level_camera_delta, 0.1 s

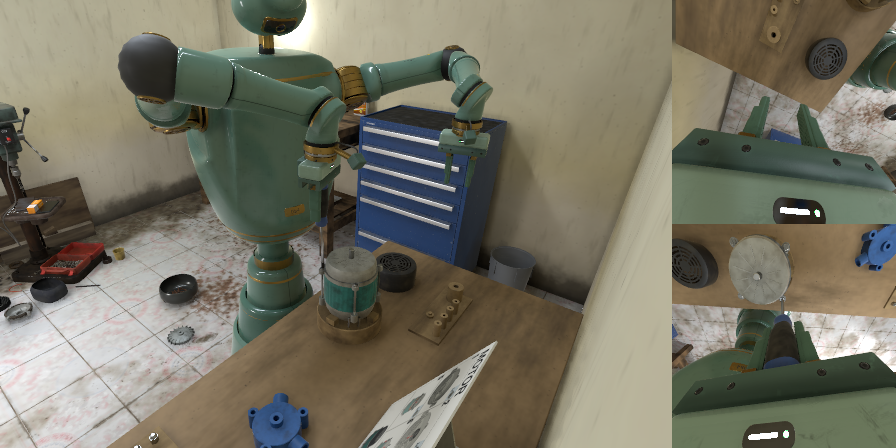R -31 368 748, -3 100 1, -36 0 -93, 29. L 313 365 932, 0 100 0, -91 0 41, 40. Base. Camera 676, 1 47 88, 100 -1 0

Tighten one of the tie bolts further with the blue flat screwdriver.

R500504503501537501490 L500500500
